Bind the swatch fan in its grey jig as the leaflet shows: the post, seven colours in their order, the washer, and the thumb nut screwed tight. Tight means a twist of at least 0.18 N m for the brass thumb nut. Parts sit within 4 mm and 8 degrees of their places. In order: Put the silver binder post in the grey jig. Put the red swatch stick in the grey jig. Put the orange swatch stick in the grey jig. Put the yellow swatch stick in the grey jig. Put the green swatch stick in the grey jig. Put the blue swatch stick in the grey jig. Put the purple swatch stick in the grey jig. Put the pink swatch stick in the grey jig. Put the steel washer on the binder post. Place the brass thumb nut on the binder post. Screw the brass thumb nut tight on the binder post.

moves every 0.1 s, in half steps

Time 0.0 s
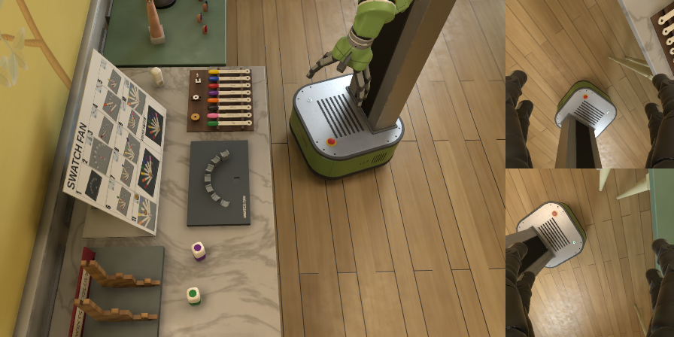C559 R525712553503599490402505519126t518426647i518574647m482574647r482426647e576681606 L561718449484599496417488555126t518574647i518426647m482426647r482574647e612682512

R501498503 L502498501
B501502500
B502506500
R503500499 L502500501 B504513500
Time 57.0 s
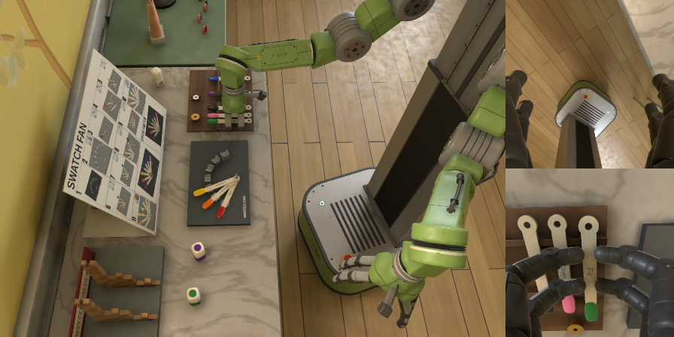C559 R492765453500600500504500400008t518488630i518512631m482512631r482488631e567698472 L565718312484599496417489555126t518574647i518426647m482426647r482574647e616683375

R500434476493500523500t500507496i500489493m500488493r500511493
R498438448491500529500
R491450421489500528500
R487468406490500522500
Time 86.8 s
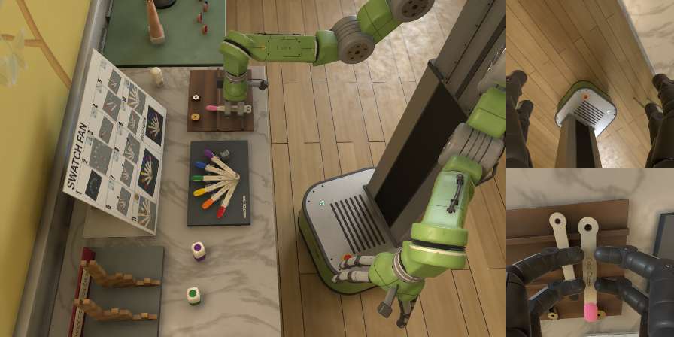C559 R492761461495600499497499400008t518488630i518512631m482512631r482488631e572702474 L565718312484599496417489555126t518574647i518426647m482426647r482574647e616683374

R499456469494532522500
R497470459492532518500
R496482452491534515500
R496490447488534512500
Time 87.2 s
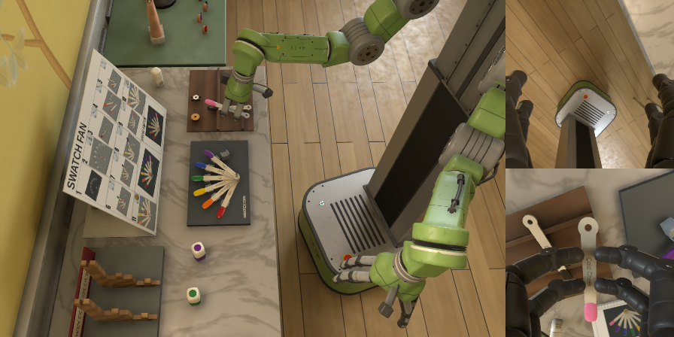C559 R491752452479598498471492405008t518488630i518512631m482512631r482488631e577703474 L566718312484599496417489555126t518574647i518426647m482426647r482574647e615683374

R497492446487536509500
R498496442489536506500
R499498440490536502500
R499500440493538497500
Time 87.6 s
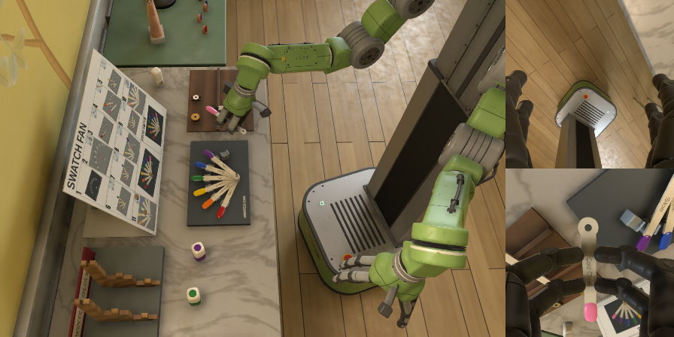C559 R490752439474596497448483416008t518488630i518512631m482512631r482488631e576704472 L566718312484599496417489555126t518574647i518426647m482426647r482574647e615683374

R498500442494538495500
R499502440497536492500
R499502440501536489500
R499502440504536486500
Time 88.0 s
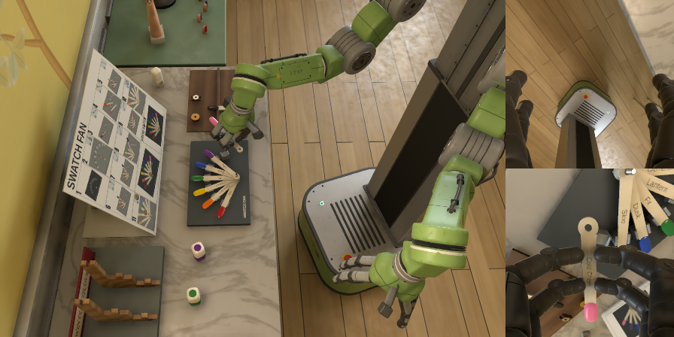C559 R489752426479598502426486434008t518488630i518512631m482512631r482488631e568702464 L566718312484599496417489555126t518574647i518426647m482426647r482574647e615683374

R500504443507534485500
R499510449509532486500
R502518459510528487500
R503520475506518492500
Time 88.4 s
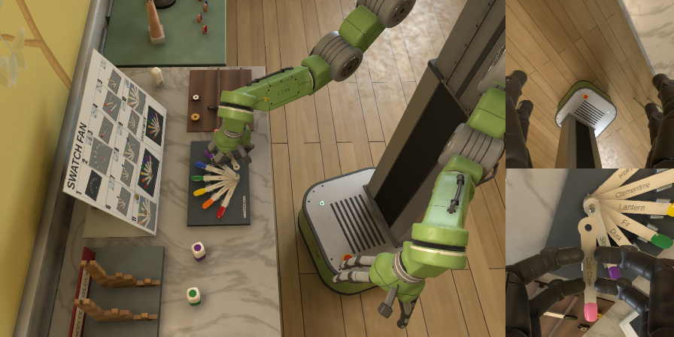C559 R490754417490599511413496451008t518488630i518512631m482512631r482488631e557697454 L566718312484599496417489555126t518574647i518426647m482426647r482574647e616683375

R502518490502508496500
R503512499
hold
hold
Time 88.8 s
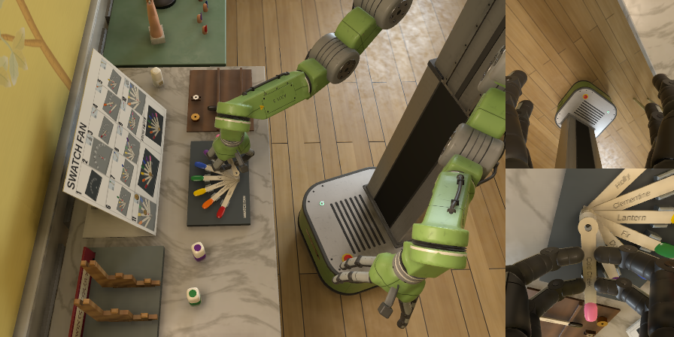C559 R490758414493599514410500457008t518488630i518512631m482512631r482488631e556696452 L566718312484599496417489555126t518574647i518426647m482426647r482574647e616683375

hold
R501500503
R501502503
R501504503
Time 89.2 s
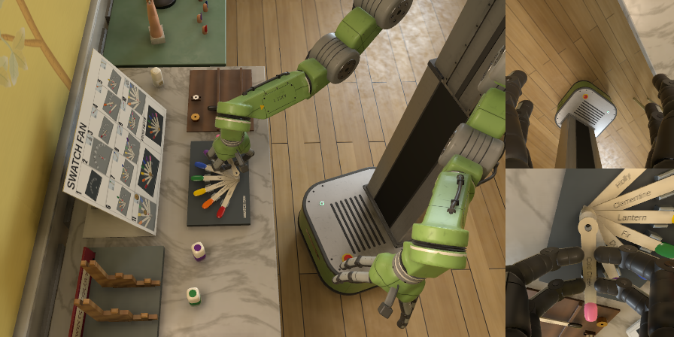C559 R490758414493599514410500456008t518488630i518512631m482512631r482488631e556696452 L566718312484599496417489555126t518574647i518426647m482426647r482574647e616683375

R501506503
R502508501
R502508501
R502508501
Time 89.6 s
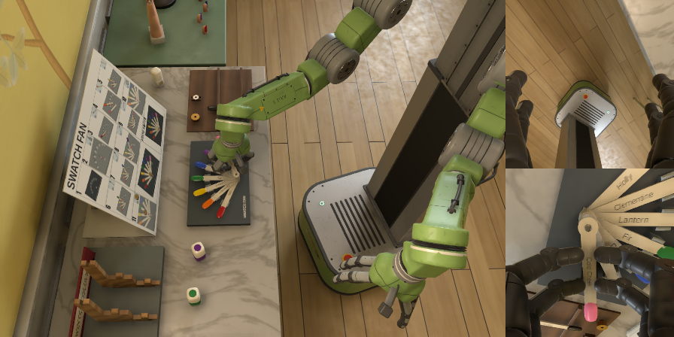C559 R490760414493599514410500456008t518488630i518512631m482512631r482488631e556697452 L566718312484599496417489555126t518574647i518426647m482426647r482574647e616683375

R501510503498500499500
R501512503491500496500
R500514504484500492500
R502512505482500492500
